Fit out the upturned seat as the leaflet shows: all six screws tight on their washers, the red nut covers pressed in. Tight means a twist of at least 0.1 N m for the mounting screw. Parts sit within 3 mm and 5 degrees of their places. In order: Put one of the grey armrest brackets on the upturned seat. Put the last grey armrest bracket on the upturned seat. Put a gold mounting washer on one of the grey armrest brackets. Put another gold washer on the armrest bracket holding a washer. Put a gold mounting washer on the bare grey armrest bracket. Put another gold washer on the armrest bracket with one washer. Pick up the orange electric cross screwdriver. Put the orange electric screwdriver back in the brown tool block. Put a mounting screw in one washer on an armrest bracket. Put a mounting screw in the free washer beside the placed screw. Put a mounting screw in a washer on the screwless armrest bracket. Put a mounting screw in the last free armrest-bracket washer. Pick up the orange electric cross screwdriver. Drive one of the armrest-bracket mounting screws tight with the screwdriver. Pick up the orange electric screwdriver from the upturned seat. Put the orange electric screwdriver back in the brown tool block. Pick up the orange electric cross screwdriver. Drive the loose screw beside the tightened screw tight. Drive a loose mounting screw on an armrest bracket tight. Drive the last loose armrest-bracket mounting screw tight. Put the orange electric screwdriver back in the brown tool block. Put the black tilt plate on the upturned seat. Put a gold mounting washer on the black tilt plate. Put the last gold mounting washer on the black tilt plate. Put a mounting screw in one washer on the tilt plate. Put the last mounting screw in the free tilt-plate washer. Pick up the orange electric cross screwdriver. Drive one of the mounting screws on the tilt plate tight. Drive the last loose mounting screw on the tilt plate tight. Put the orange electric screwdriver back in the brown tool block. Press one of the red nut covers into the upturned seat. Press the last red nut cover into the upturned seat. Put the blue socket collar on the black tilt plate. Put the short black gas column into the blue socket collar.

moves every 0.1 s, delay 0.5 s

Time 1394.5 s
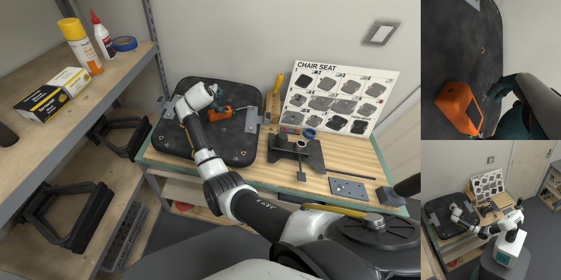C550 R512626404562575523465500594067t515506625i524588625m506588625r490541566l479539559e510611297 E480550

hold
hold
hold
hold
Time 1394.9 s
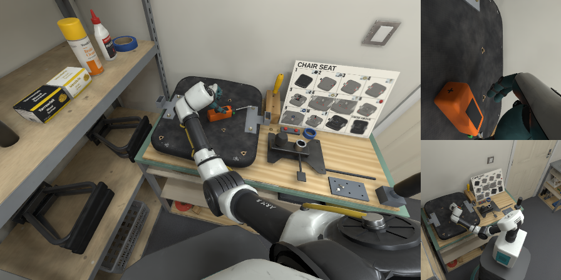C550 R512626404562575523465500594067t515506625i524588625m506588625r490541566l479539559e510611297 E480550

hold
hold
hold
hold
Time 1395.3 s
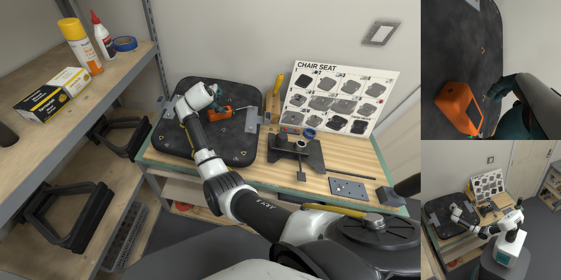C550 R512626404562575523465500594067t515506625i524588625m506588625r490541566l479539559e510611297 E480550

hold
hold
hold
hold
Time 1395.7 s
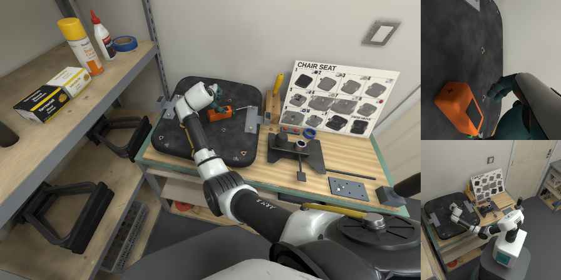C550 R512626404562575523465500594067t515506625i524588625m506588625r490541566l479539559e510611297 E480550

hold
hold
hold
hold
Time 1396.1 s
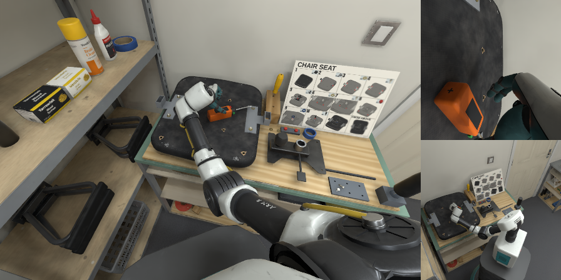C550 R512626404562575523465500594067t515506625i524588625m506588625r490541566l479539559e510611297 E480550

hold
hold
hold
hold
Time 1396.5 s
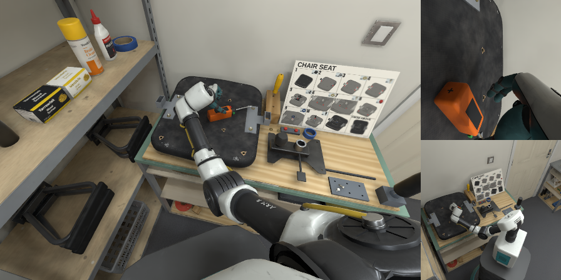C550 R512626404562575523465500594067t515506625i524588625m506588625r490541566l479539559e510611297 E480550

hold
hold
hold
hold
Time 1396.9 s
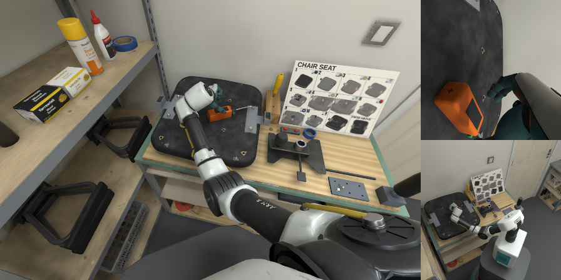C550 R512626404562575523465500594067t515506625i524588625m506588625r490541566l479539559e510611297 E480550

hold
hold
hold
hold
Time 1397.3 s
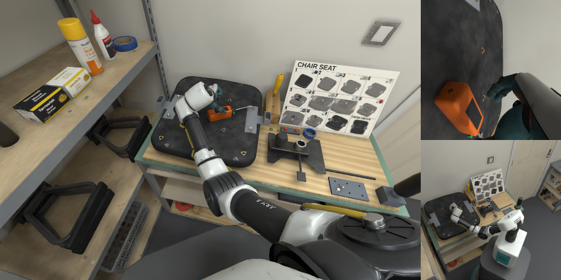C550 R512626404562575523465500594067t515506625i524588625m506588625r490541566l479539559e510611297 E480550

hold
hold
hold
hold
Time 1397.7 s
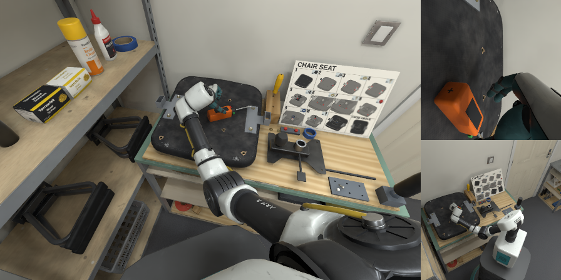C550 R512626404562575523465500594067t515506625i524588625m506588625r490541566l479539559e510611297 E480550

hold
hold
hold
hold
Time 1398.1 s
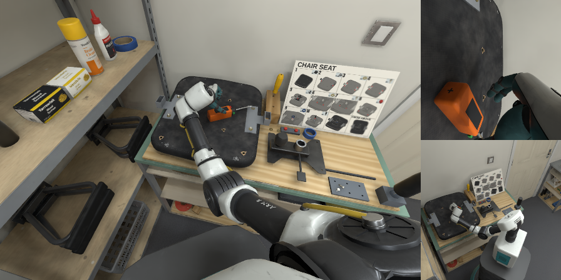C550 R512626404562575523465500594067t515506625i524588625m506588625r490541566l479539559e510611297 E480550

hold
R500501499
R500504499
R500508499
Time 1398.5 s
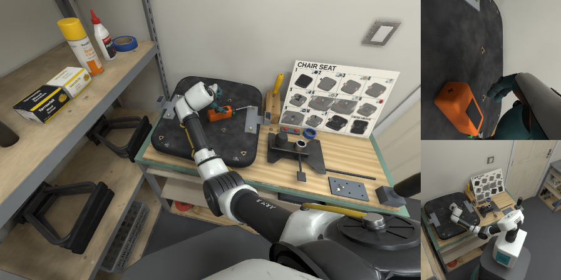C550 R512626404562575523465500594067t515506625i524588625m506588625r490541566l479539559e510611297 E480550

R500510499500499500500
R500513500
R500513500
R500512499
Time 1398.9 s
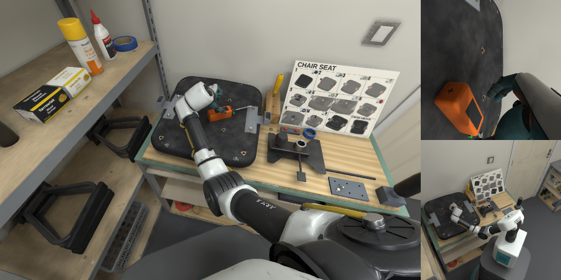C550 R512626404562575523465499594067t515506625i524588625m506588625r490541566l479539559e510611297 E480550

R500510499
R499507499
R499504500
hold
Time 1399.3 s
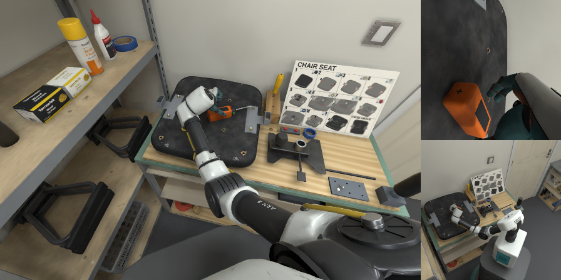C550 R512631404562575524465500594067t515506625i524588625m506588625r490541566l479539559e511612296 E480550

hold
R499498499
hold
hold
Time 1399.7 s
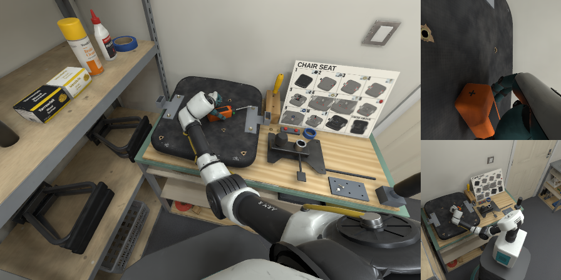C550 R512636404562575524465500594067t515506625i524588625m506588625r490541566l479539559e512613296 E480550

Ri500498500m500499500
Rt500504500i500494500m500495500
hold
Rt500504500i500494500m500495500
